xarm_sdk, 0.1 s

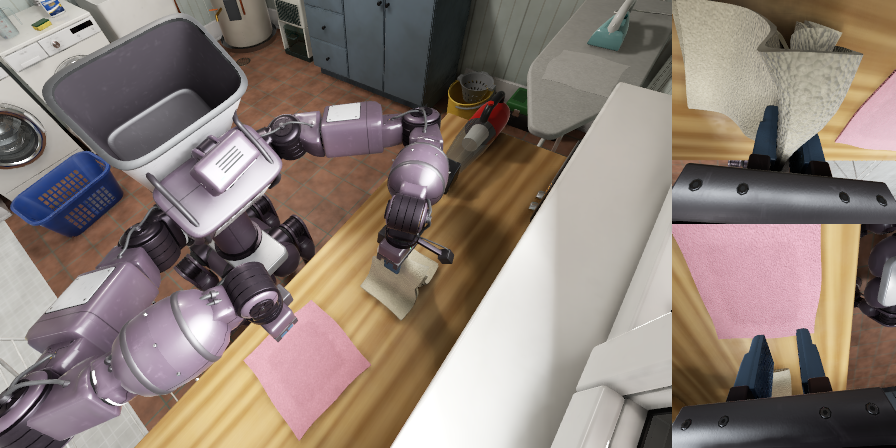R 604 -167 176, -1 -1 -100, -100 3 1, 26. L 697 113 116, -1 -14 -99, 3 -99 14, 15. Camera 879 -204 820, -43 37 -82, 76 64 -11
right.set_servo_cartesian([603.8, -167.1, 176.2, 179.4, -0.5, -91.4])
right.set_gripper_position(236)
left.set_servo_cartesian([697.3, 112.6, 116.0, 172.1, 0.6, 1.6])
left.set_gripper_position(136)

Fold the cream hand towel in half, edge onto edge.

right.set_servo_cartesian([603.9, -167.3, 175.9, 179.4, -0.4, -91.4])
left.set_servo_cartesian([698.0, 81.4, 151.9, 169.6, 0.7, 1.1])
left.set_gripper_position(109)
